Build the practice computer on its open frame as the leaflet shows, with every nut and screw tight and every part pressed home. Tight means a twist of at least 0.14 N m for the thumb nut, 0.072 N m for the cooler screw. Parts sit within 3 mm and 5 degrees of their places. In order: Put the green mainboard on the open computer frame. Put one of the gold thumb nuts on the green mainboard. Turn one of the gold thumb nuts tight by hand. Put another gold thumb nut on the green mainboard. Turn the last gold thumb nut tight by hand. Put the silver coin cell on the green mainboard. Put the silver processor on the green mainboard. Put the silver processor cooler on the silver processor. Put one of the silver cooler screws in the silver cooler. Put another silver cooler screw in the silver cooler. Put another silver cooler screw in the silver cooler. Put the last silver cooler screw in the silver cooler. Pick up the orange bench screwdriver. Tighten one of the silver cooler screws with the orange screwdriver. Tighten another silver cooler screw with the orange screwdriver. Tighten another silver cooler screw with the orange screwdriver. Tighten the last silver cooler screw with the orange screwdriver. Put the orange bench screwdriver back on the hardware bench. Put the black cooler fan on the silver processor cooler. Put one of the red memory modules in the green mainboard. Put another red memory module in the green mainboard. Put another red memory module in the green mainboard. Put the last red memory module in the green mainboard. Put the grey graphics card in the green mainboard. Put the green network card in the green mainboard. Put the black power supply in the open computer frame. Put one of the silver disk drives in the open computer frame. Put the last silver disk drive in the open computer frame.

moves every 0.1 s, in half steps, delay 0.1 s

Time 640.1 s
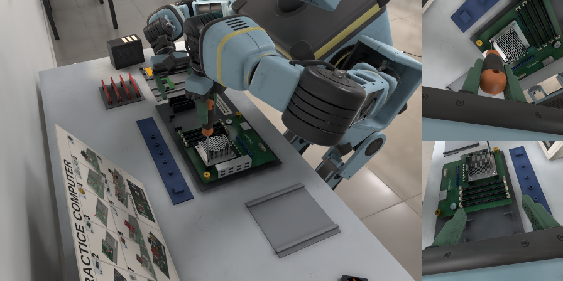C542 R469655472533557425408500460090e472636586 L490636419500600500549500587032e534582355

L499502498500516500500
L499504498500516500500
L499504498500516500500
L499502498500516500500
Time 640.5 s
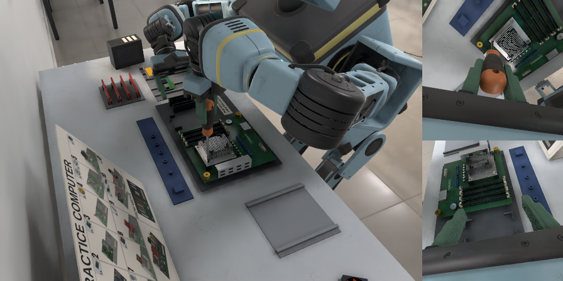C542 R469655472533557425408500460090e472636586 L490636418500600500559500581032e534583355

L499502498500516500500
L501504502498516501500
L501504502498516501500
L499502498500516500500
